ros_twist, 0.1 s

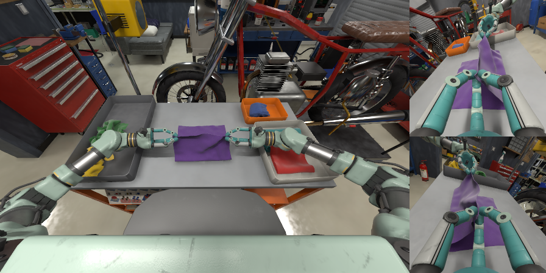R 473 -107 1002, 19 96 -19, 95 -22 -20, 1, tips 0 -8 148, 7 6 148, -4 6 148. L 470 136 1002, 21 -96 -19, -95 -25 20, 0, tips 0 9 148, 7 -5 148, -5 -6 148. Base. Head 0 52. Camera 100 0 1487, 61 0 -79, 0 -100 0

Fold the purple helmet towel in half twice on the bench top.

right_twist: {linear: {x: 0.107, y: -0.004, z: -0.038}, angular: {x: -0.07, y: 0.48, z: -0.45}}
right_gripper: {position: 0.012}
right_thumb: {thumb_x: 0.000, thumb_y: 0.000, thumb_z: 0.000}
right_index: {index_x: 0.000, index_y: 0.000, index_z: 0.000}
right_middle: {middle_x: 0.000, middle_y: 0.000, middle_z: 0.000}
left_twist: {linear: {x: 0.112, y: -0.007, z: -0.044}, angular: {x: 0.11, y: 0.50, z: 0.44}}
left_gripper: {position: 0.012}
left_thumb: {thumb_x: 0.000, thumb_y: 0.000, thumb_z: 0.000}
left_index: {index_x: 0.000, index_y: 0.000, index_z: 0.000}
left_middle: {middle_x: 0.000, middle_y: 0.000, middle_z: 0.000}
cmd_vel: {linear: {x: 0.000, y: 0.000}, angular: {z: 0.00}}
head: {pan: 0.00, tilt: 0.00}
